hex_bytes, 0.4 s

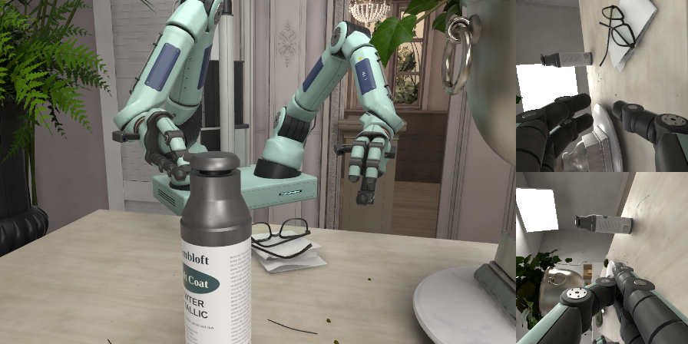R -129 129 704, 53 14 -84, -7 99 12, 0, tips 0 20 173, 15 24 191, -15 24 191. L 196 190 739, -35 34 -87, 12 94 32, 26, tips 0 25 177, 15 -24 178, -15 -23 178. Camera 294, 0 22 98, 100 0 0

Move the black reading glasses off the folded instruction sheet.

7FF800801800800800FFF8008008008008008008008008007848A498C9BA9BD876D4A800800800800800800800800800
